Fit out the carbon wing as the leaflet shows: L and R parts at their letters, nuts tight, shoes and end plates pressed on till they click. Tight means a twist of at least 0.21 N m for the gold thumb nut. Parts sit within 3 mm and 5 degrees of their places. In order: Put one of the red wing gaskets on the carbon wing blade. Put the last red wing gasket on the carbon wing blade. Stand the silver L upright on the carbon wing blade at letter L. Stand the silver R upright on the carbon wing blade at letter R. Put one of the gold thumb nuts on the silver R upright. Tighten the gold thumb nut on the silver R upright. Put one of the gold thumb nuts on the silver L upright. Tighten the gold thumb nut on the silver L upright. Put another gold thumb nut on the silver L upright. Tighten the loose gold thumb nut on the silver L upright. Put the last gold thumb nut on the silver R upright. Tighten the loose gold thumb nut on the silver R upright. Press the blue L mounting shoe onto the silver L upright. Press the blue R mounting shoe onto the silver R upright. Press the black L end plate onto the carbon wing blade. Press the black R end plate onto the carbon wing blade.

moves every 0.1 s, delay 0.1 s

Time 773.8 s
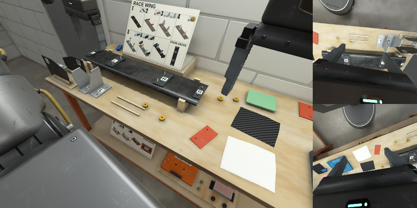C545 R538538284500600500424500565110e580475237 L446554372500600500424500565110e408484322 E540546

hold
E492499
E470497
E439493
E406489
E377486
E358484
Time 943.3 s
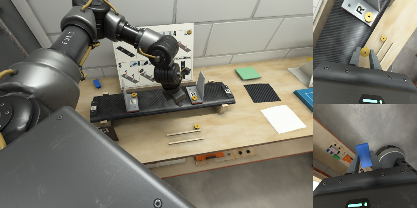C552 R666657251500600500465500406031e649565199 L525636358530594516546500411027e451547368 E536552

R500500498 L502499499
hold
hold
hold
R500499500
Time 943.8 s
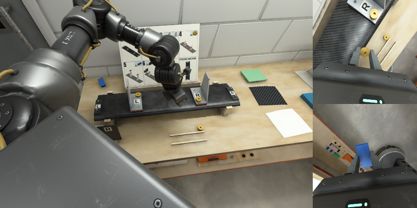C552 R666657251500600500465500406031e648565198 L526636358530594516546500411027e452547369 E536552

hold
hold
hold
L496500501500491500500
L491500503500481500500
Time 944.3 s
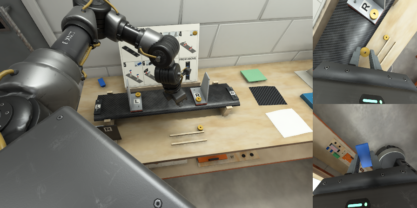C552 R666657251500600500465500406031e648565198 L525636358530594517549500413027e453547369 E536552

L487500504500470500500
L484500504500464500500
L482500504500460500500
L482500504500460501500e528485496
L482500503500460501500e532478494
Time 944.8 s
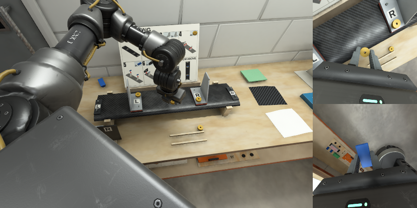C552 R666657251500600500465500406031e648565198 L517636360516594530590499456027e461544368 E536552

L481500503501460501500e533473492
L481500503500459501500e528481492
L481500503500459501500e525485492
L480500502500459500500e519486493
L480500501500459500500e513491495
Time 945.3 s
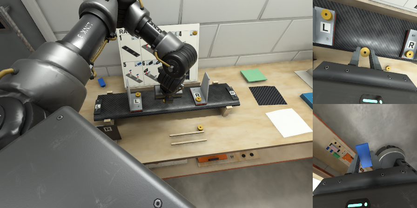C552 R666657251500600500465500406031e648565198 L508636361492594533597500524027e474535364 E536552

L481500500500460500500e506499498
L482500501500459500500e504497498
L482500500500459500500e502493498
L482500500500460500500e497496500
L482500499500460500500e490502503
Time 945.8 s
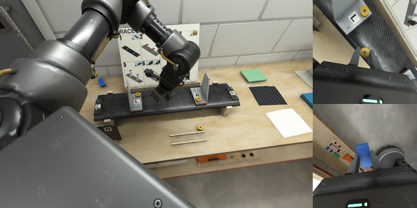C552 R666657251500600500465500406031e648565198 L499636362473594521559500581027e475532364 E536552

L482500499500460500500e485506505
L483500499500459500500e481507506
L484501499499460500500e479507506
L484501499499460500500e476508506
L485500499500460500500e475506505
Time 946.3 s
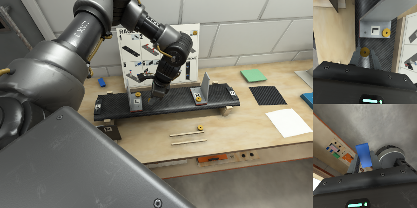C552 R666657251500600500465500406031e648565198 L491637361466594498494500600027e466536366 E536552

L485500499500460500500
L486500499500462500500
L489500499500469500500
L492500499500478500500
L496500500500488500500
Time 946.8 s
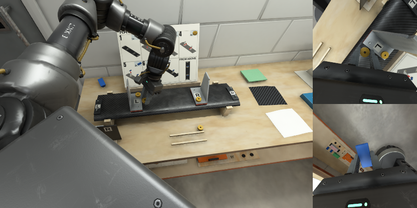C552 R666657251500600500465500406031e648564198 L485637361472594480440500580027e453539368 E536552

hold
L500500500500499500500
hold
hold
hold
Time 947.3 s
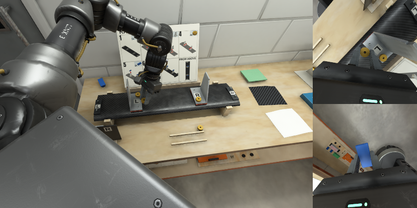C552 R666657251500600500465500406031e648564198 L484637361473594478437500577027e451539368 E536552

hold
L490504498
L481509497
L479513497
L486512498
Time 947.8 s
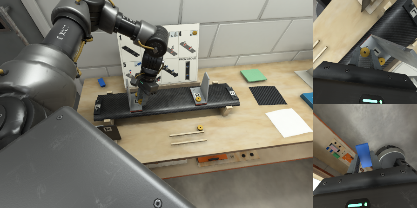C552 R666657251500600500465500406031e648564198 L479640360473594478437500577027e447541368 E536552

L493508499
hold
hold
hold
hold
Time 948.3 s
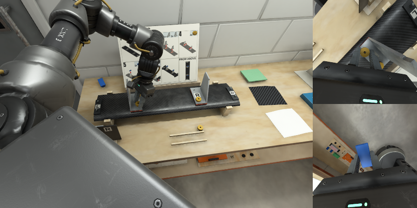C552 R666657251500600500465500406031e648564198 L477642360473594479437500577027e445543368 E536552

hold
hold
L501500499
L501502499
L501504500
L500504500
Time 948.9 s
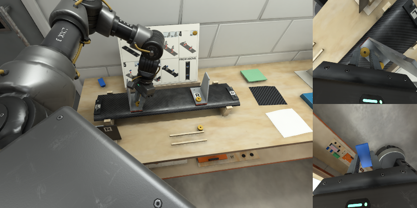C552 R666657251500600500465500406031e648564198 L477642360473594479437500577027e446543369 E536552

L500504500
L500505500
L500506500
hold
L500500500
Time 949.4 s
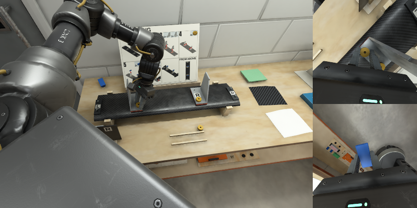C552 R666657251500600500465500406031e648564198 L477644360473594479437500578027e447544369 E536552

hold
hold
hold
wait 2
L500501500499510499500
L500502500499520499500
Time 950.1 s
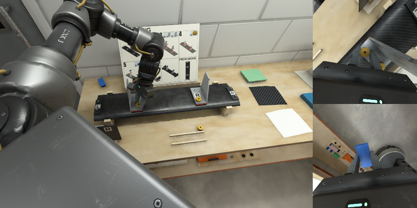C552 R666657251500600500465500406031e648564198 L477644360473594479440500580027e447544369 E536552

L500503500500529499500
L499503500500533500500
L499503500500535500500
L499503500500535500500e514495499
L500503500499532499500
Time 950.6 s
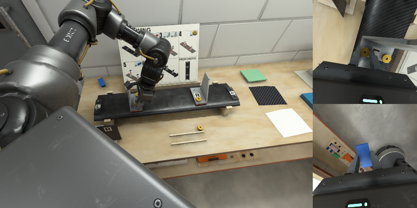C552 R666657251500600500465500406031e648565198 L477644360466594497490500599027e453542369 E536552

L500502500499527500515
L500502500499516500505
L500502499500507500500
hold
L499499500500500500500
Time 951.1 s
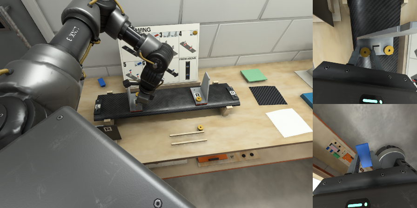C552 R666656251500600500465500406031e648564198 L477644360466594505515500599032e456541368 E536552

L499494500500496500500
L500490500500491500500
L500489499500481500500
L500491500499471500500
L500495500499464500500e486500501
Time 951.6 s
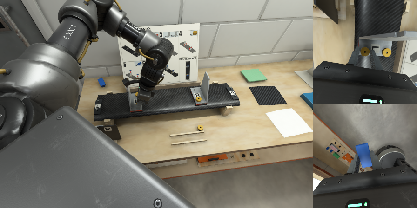C552 R666657251500600500465500406031e648564198 L477640360466594497492500600032e453540368 E536552

L500498499500461500500e484502501
L499500495500463500500
L499502493500468500500
L500504494500481500500
L500506497
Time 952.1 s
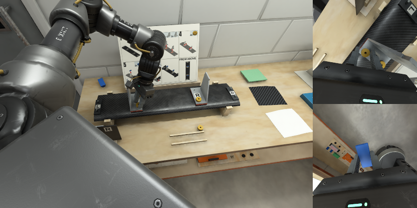C552 R666657251500600500465500406031e648565198 L477641358473594479440500580032e446543368 E536552

L500505499
hold
hold
hold
L506504499
L511504497
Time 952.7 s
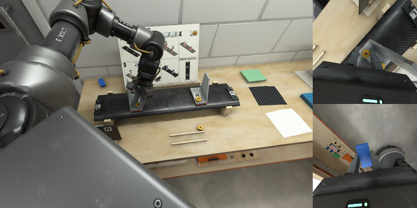C552 R666657251500600500465500406031e648565199 L477641358473594480439499579032e446543369 E536552

L515504493
L513504488
L508504484
L501504484
L493504489e493499500
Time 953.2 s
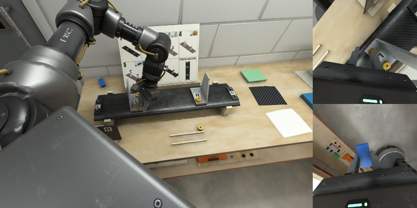C552 R666657251500600500465500406031e648565198 L482641354472594480439499579033e450544369 E536552

L488504496e488499500
L485504504
L484504510
L487504516
R498499503 L494504517
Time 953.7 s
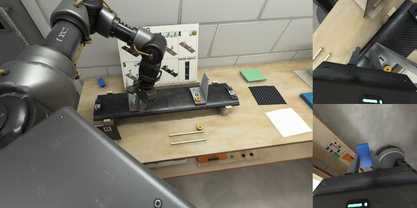C552 R666657251500600500465500406031e648564199 L477641354473594480440500580030e444543369 E536552

L504504513
R500500501 L512505505
L516505497
R501500500 L515504489
L508504485
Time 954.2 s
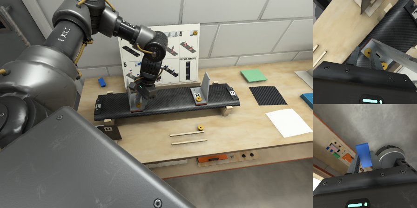C552 R666657251500600500465500406031e648564198 L481641357472594480439499579033e450543369 E536552

L501504485
L494504490
L488504495
L485504503
L486504510
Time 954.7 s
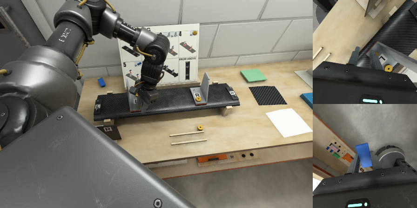C552 R666657251500600500465500406031e648564199 L479641352473594480440500580031e446543369 E536552

L491504516
L498504517e501498500
L507505512
L513505505
L515505497
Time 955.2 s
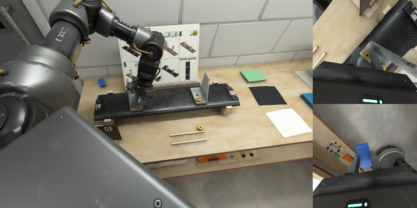C552 R666656251500600500465500406031e649564199 L478641358472594479439500580032e448543369 E536552

L514505490
L508504485
L502504484
L495504488
L489504494
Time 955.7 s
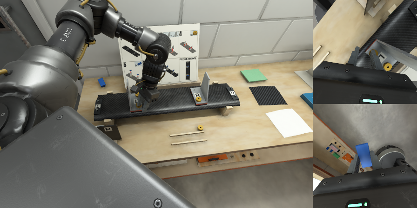C552 R666657251500600500465500406031e648564198 L481641353472594480440499580033e449543369 E536552

L486504503498500499500
L486504510
L491505516
L498505517
L507505512
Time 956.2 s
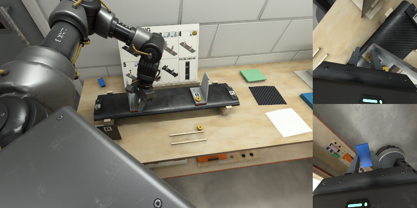C552 R666657251500600500465500406031e648564199 L477641356473594479439501579031e445543369 E536552

L512505505
L514505496e515500500
L514505489
L509504485
L502504485
